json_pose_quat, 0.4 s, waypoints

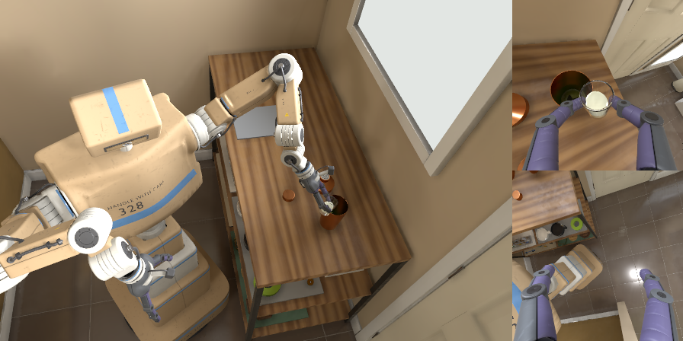R 385 -127 1216, 11 28 -95, 70 -71 -13, 126, tips 0 -74 146, 0 74 147. L 436 469 1065, 63 25 -74, 63 -72 29, 34, tips 0 25 146, 0 -25 146. Base. Camera 748 -218 2182, -41 42 -81, 65 76 7
{"right": {"position": [0.385, -0.127, 1.216], "rotation": [0.111, -0.917, -0.368, -0.105], "gripper": 0.126, "thumb": [0.000, -0.074, 0.146], "index": [0.000, 0.074, 0.147]}, "left": {"position": [0.436, 0.469, 1.065], "rotation": [0.012, 0.855, 0.372, 0.362], "gripper": 0.034, "thumb": [0.000, 0.025, 0.146], "index": [0.000, -0.025, 0.146]}, "base": [0.000, 0.000, 0.000]}

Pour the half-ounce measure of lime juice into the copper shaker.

{"right": {"position": [0.386, -0.127, 1.216], "rotation": [0.111, -0.917, -0.368, -0.106]}, "left": {"rotation": [0.013, 0.855, 0.373, 0.361], "gripper": 0.019, "thumb": [0.000, 0.009, 0.141], "index": [0.000, 0.000, 0.137]}}
